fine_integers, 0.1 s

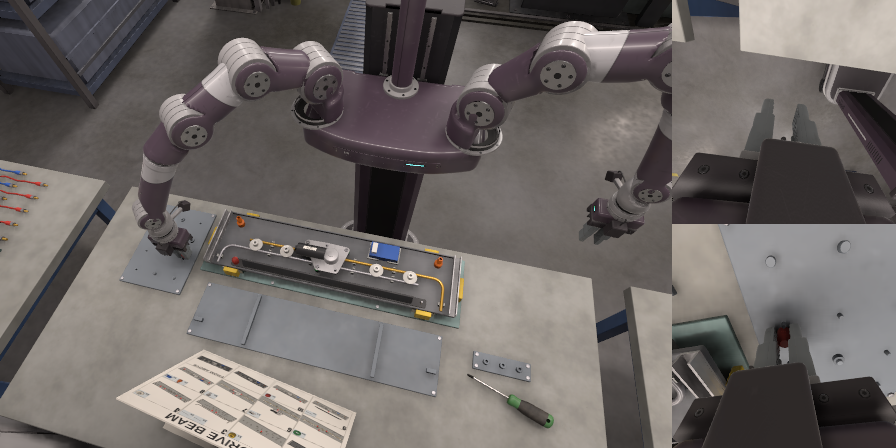R 379 -530 17, -1 0 -100, 0 -100 0, 15. L 164 530 162, -1 0 -100, -5 -100 0, 24. Base. Camera 744 38 1015, -48 -14 -87, -23 97 -2
37853,-53045,1694,-31389,-49,104,1465,16405,52999,16165,31376,-841,-87,2414,0,0,0

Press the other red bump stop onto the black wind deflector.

37957,-53193,3009,-31390,-46,103,0,16407,53011,16156,31361,-841,-63,2414,-10,-16,-2
